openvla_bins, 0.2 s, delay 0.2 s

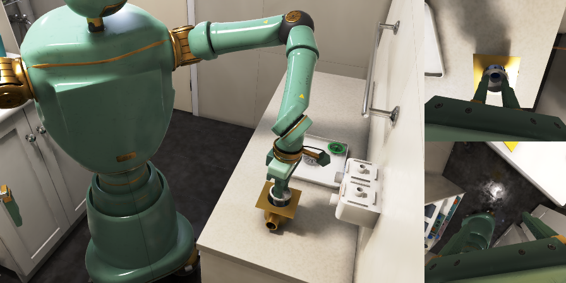R -435 169 675, 1 78 63, -90 28 -34, 110. L 178 126 922, 1 78 63, -53 54 -65, 26. Camera 781, -1 -78 -63

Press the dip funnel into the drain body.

128 128 128 128 128 128 255 128 132 132 128 128 128 70
